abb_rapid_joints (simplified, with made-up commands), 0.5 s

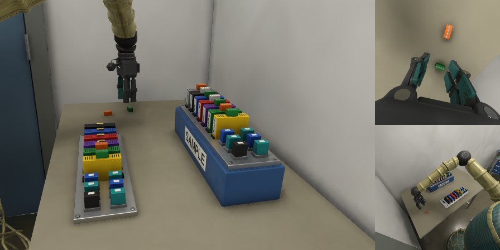R joints 120 -6 60 92 -56 -60 63, 621 281 70, -1 0 -100, -31 95 0, 46. Torso joints 555. Base. Camera 542 -950 435, 24 90 -37, 97 -24 5
MoveAbsJ [119.7,-6.0,60.1,92.1,-56.4,-60.5,62.7], v10, fine, tool0;
g_MoveTo 46.1;
Set_torso [555.4];
Set_base [0.0,0.0,0.0];

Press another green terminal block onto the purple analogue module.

MoveAbsJ [119.0,-8.4,59.0,90.0,-56.2,-59.3,67.1], v50, fine, tool0;
Set_base [0.0,0.1,0.0];
